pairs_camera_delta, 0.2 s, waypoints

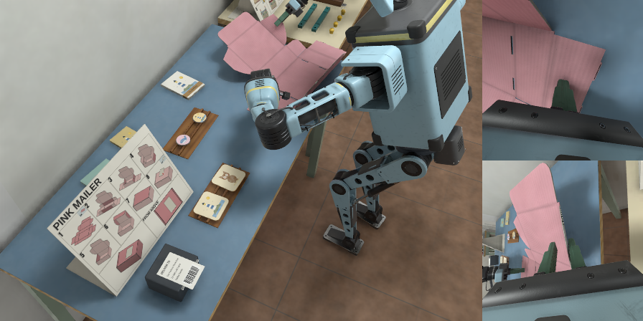R 162 -608 1962, -69 65 31, 18 -27 95, 23. L 113 -204 1763, 19 40 89, -55 80 -24, 0. Base. Camera 2041, 0 -64 -77

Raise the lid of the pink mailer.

R: position x=-2 y=+0 z=+1 rotation rx=+0.0 ry=+0.1 rz=-0.1 grip=+5 | L: position x=+0 y=+7 z=+9 rotation rx=-0.3 ry=+0.1 rz=-0.2 | base forward=+0 left=+0 turn_left=+0.0
